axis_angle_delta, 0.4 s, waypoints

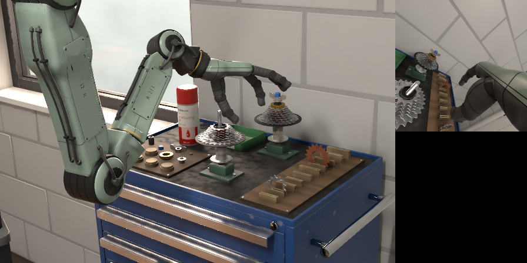R 567 154 197, 34 -16 -93, 94 -2 35, 94, tips 19 17 149, 27 100 150, 5 161 140, -20 161 128. Base. Camera -190 -1109 656, 42 85 -33, 89 -46 -5

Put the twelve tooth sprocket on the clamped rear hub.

position: 0.7 -4.4 -2.2; rotation: 0.63 -0.03 -0.78 25.6; gripper: 9.4; thumb: 0.0 0.0 0.0; index: 0.0 0.0 0.0; middle: 0.0 -0.1 0.0; ring: 0.0 -0.1 0.0
